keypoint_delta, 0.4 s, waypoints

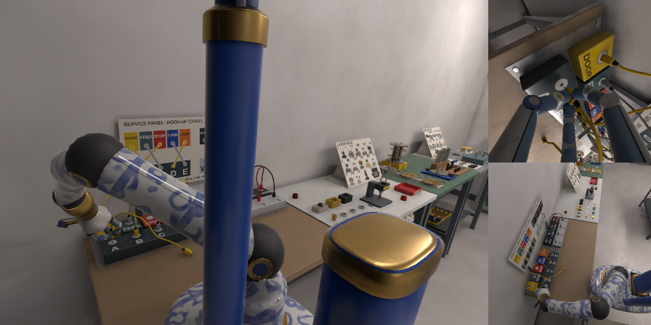R -430 522 771, 6 83 56, 25 -55 79, 8, tips 0 -7 145, 13 6 146, -13 6 146. Base. Camera 611, 2 30 95, 100 -6 0

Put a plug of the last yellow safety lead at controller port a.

R498515501507496505503504494t500505497i484495492m518496491 B499500500
